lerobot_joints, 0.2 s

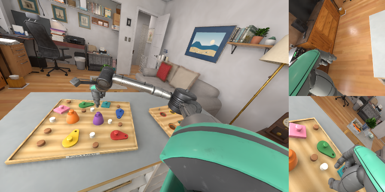R joints 90 69 -71 109 56 -76 58, 597 -323 75, 0 0 -100, 95 -30 0, 14, tips 16 26 124, 15 68 126, 6 43 74, -10 40 66, -22 39 59. L joints 126 55 -53 109 89 -115 51, 447 220 385, 0 0 -100, -100 0 0, 96, tips 15 12 123, 21 -106 124, 4 -106 125, -13 -107 122, -28 -104 102. Torso joints 151. Base. Head -55 20. Camera 178 -76 416, 43 -77 -47, -79 -57 21
{"right_j1.pos": 89.9, "right_j2.pos": 69.3, "right_j3.pos": -70.6, "right_j4.pos": 108.7, "right_j5.pos": 55.8, "right_j6.pos": -75.9, "right_j7.pos": 57.8, "right_grip.pos": 15, "right_thumb_x.pos": 15.5, "right_thumb_y.pos": 26.5, "right_thumb_z.pos": 124.0, "right_index_x.pos": 15.2, "right_index_y.pos": 68.0, "right_index_z.pos": 125.6, "right_middle_x.pos": 6.2, "right_middle_y.pos": 43.4, "right_middle_z.pos": 74.2, "right_ring_x.pos": -10.2, "right_ring_y.pos": 40.3, "right_ring_z.pos": 65.7, "right_little_x.pos": -21.7, "right_little_y.pos": 38.9, "right_little_z.pos": 59.3, "left_j1.pos": 126.3, "left_j2.pos": 54.9, "left_j3.pos": -53.3, "left_j4.pos": 108.9, "left_j5.pos": 88.9, "left_j6.pos": -115.4, "left_j7.pos": 50.9, "left_grip.pos": 100, "left_thumb_x.pos": 15.1, "left_thumb_y.pos": 12.0, "left_thumb_z.pos": 123.1, "left_index_x.pos": 21.1, "left_index_y.pos": -105.7, "left_index_z.pos": 124.2, "left_middle_x.pos": 4.0, "left_middle_y.pos": -106.2, "left_middle_z.pos": 125.3, "left_ring_x.pos": -12.5, "left_ring_y.pos": -106.9, "left_ring_z.pos": 121.5, "left_little_x.pos": -28.1, "left_little_y.pos": -104.4, "left_little_z.pos": 102.2, "t1.pos": 151.1, "forward.pos": 0.0, "left.pos": 0.0, "turn_left.pos": 0.0, "pan.pos": -55.2, "tilt.pos": 20.3}

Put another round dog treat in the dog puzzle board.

{"right_j1.pos": 90.7, "right_j2.pos": 62.2, "right_j3.pos": -71.9, "right_j4.pos": 102.0, "right_j5.pos": 55.9, "right_j6.pos": -71.8, "right_j7.pos": 51.4, "right_grip.pos": 15, "right_thumb_x.pos": 15.7, "right_thumb_y.pos": 26.3, "right_thumb_z.pos": 124.1, "right_index_x.pos": 15.1, "right_index_y.pos": 66.9, "right_index_z.pos": 125.5, "right_middle_x.pos": 6.1, "right_middle_y.pos": 43.3, "right_middle_z.pos": 73.6, "right_ring_x.pos": -10.2, "right_ring_y.pos": 40.4, "right_ring_z.pos": 65.7, "right_little_x.pos": -21.5, "right_little_y.pos": 38.9, "right_little_z.pos": 59.4, "left_j1.pos": 126.6, "left_j2.pos": 54.7, "left_j3.pos": -53.2, "left_j4.pos": 108.7, "left_j5.pos": 89.0, "left_j6.pos": -115.6, "left_j7.pos": 50.9, "left_grip.pos": 100, "left_thumb_x.pos": 15.1, "left_thumb_y.pos": 12.0, "left_thumb_z.pos": 123.1, "left_index_x.pos": 21.1, "left_index_y.pos": -105.7, "left_index_z.pos": 124.2, "left_middle_x.pos": 4.0, "left_middle_y.pos": -106.2, "left_middle_z.pos": 125.3, "left_ring_x.pos": -12.5, "left_ring_y.pos": -106.9, "left_ring_z.pos": 121.5, "left_little_x.pos": -28.1, "left_little_y.pos": -104.4, "left_little_z.pos": 102.2, "t1.pos": 149.8, "forward.pos": -0.1, "left.pos": 0.0, "turn_left.pos": 0.0, "pan.pos": -55.2, "tilt.pos": 20.3}
